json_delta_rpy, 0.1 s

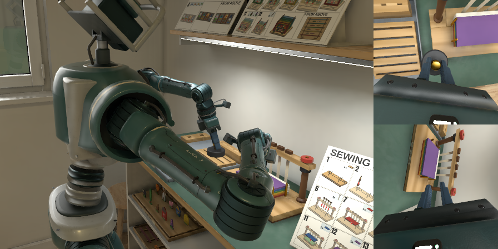R 462 -146 200, 60 56 -57, 42 39 82, 22. L 466 163 145, 30 -7 -95, -21 -98 0, 23. Base. Camera -128 -950 615, 37 88 -30, 92 -38 2

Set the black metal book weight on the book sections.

{"right": {"position": {"x": -0.6, "y": -2.4, "z": 1.9}, "rotation": {"roll": 0.1, "pitch": -0.1, "yaw": 0.6}}, "left": {"position": {"x": 12.6, "y": -20.9, "z": -0.6}, "rotation": {"roll": 0.2, "pitch": -0.1, "yaw": -0.2}, "grip": 0.00}}
